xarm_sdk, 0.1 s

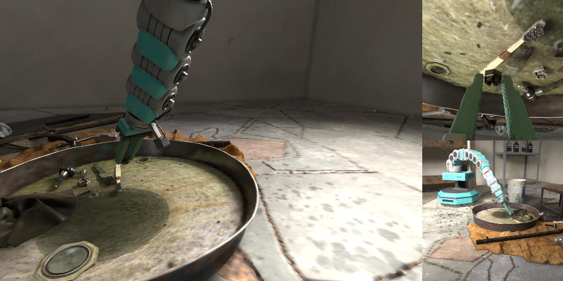R 441 742 85, 16 58 -80, -97 26 0, 24. Camera 21 289 307, 87 41 -29, 43 -90 1
arm.set_servo_cartesian([440.6, 741.8, 85.2, -180.0, 37.2, -105.0])
arm.set_gripper_position(260)

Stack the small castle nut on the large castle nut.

arm.set_servo_cartesian([402.0, 762.6, 96.4, -180.0, 37.0, -104.9])
arm.set_gripper_position(0)
